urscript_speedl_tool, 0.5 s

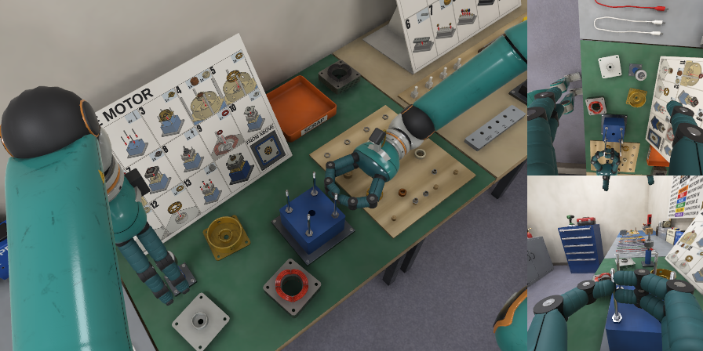R 58 662 387, -75 7 -66, -66 3 75, 0, tips 0 -9 130, 12 6 130, -12 6 130. L -207 481 227, 0 100 0, -58 1 81, 126, tips 0 75 145, 12 -74 147, -12 -74 147. Base. Camera 778, -9 82 56, 99 11 0

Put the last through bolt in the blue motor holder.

speedl(in_tool([-0.010, 0.000, 0.001, -0.01, 0.00, 0.00]), a=5) # right
rq_move(255) # right
set_thumb([0.000, 0.000, -0.002]) # right
set_index([0.000, 0.000, 0.000]) # right
set_middle([0.000, 0.002, 0.002]) # right
speedl(in_tool([0.000, 0.000, 0.000, 0.00, 0.00, 0.00]), a=5) # left
rq_move(0) # left
set_thumb([0.000, 0.000, 0.000]) # left
set_index([0.000, 0.000, 0.000]) # left
set_middle([0.000, 0.000, 0.000]) # left
set_base([0.000, 0.000, 0.000])
